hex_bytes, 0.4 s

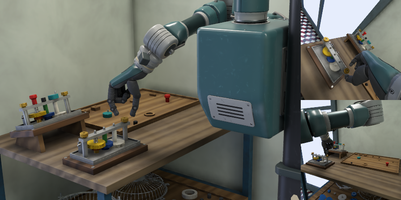R -85 407 1332, 0 100 1, -97 0 25, 18, tips 15 24 124, 15 70 125, 7 44 74, -10 40 66, -21 39 60. Camera 518, -1 27 96, 100 3 0

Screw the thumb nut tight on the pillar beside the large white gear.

7FF8018178068007F5CFC800800800800800800800800800800800800800800800
